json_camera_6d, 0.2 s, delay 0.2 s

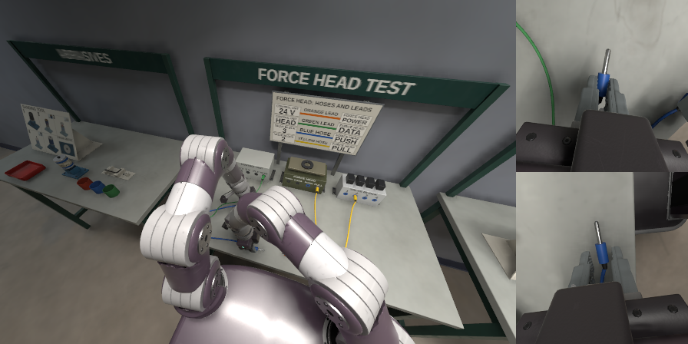R -19 313 730, 24 70 68, -21 72 -66, 26. L -28 154 812, 27 61 74, 19 72 -66, 14. Base. Camera 1635, 0 -68 -73
{"right": {"position": [-0.019, 0.313, 0.730], "rotation": [0.947, -0.013, -0.320, -0.214, 0.717, -0.663], "gripper": 0.026}, "left": {"position": [-0.028, 0.154, 0.812], "rotation": [0.944, -0.320, -0.085, 0.186, 0.725, -0.664], "gripper": 0.014}, "base": [0.000, 0.000, 0.000]}

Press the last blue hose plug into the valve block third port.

{"right": {"position": [-0.018, 0.327, 0.744], "rotation": [0.949, -0.007, -0.317, -0.216, 0.719, -0.661], "gripper": 0.026}, "left": {"position": [-0.029, 0.154, 0.812], "rotation": [0.944, -0.320, -0.085, 0.186, 0.725, -0.664], "gripper": 0.000}, "base": [0.000, 0.000, 0.000]}
